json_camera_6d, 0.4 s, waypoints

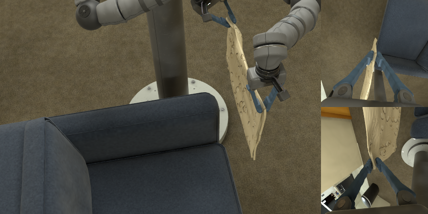R 238 -295 1665, 63 38 67, -75 51 42, 6. L 302 -2 1436, 9 60 79, -98 20 -4, 4. Camera 2091, -9 -60 -79
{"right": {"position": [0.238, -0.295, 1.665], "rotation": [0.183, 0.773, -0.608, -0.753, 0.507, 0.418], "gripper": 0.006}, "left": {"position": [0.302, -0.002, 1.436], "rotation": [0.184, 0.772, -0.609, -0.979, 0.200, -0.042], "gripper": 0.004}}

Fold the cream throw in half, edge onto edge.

{"right": {"position": [0.238, -0.296, 1.664], "rotation": [0.182, 0.773, -0.607, -0.753, 0.507, 0.420], "gripper": 0.007}, "left": {"position": [0.302, -0.002, 1.436], "rotation": [0.181, 0.772, -0.610, -0.979, 0.199, -0.040], "gripper": 0.000}}
